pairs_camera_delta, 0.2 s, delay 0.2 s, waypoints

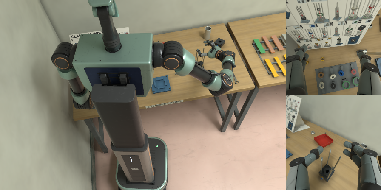R 389 -315 1659, -49 -44 75, 73 -68 8, 52, tips 0 -35 146, 12 34 146, -12 33 146. L -288 -266 1667, 11 7 99, 99 1 -11, 126, tips 0 75 145, 12 -74 147, -12 -74 147. Base. Camera 2317, -9 -54 -84

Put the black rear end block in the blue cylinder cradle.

R: position x=-24 y=+18 z=-1 rotation rx=+2.7 ry=+7.3 rz=-24.6 grip=+5 thumb thumb_x=+0 thumb_y=-3 thumb_z=+0 index index_x=+0 index_y=+2 index_z=+0 middle middle_x=+0 middle_y=+2 middle_z=+0 | L: position x=+0 y=+0 z=+0 rotation rx=+0.1 ry=+0.0 rz=+0.0
